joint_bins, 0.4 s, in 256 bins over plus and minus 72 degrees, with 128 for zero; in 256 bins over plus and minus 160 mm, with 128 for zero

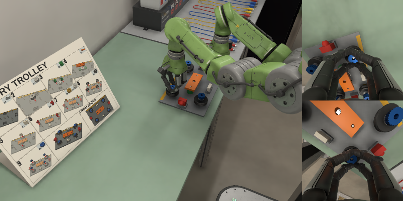R joints 15 -10 21 100 122 144 155, 405 -288 51, 0 -1 -100, 68 -74 0, 0, tips 20 -1 145, 18 7 145, -18 6 147, -18 -2 145. L joints -35 30 17 48 141 117 -23, 521 -110 52, 0 1 -100, 95 -32 0, 0, tips 21 -1 141, 18 -9 147, -18 0 144, -18 9 148. Torso joints 814. Base. Camera 235 685 785, 31 -65 -69, -90 -44 0

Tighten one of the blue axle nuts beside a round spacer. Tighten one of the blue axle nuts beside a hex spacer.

128 128 128 128 128 128 130 0 128 128 128 128 128 128 128 127 128 128 128 128 128 128 128 128 128 128 128 0 128 128 128 128 128 128 128 128 128 128 128 128 128 128 128 128
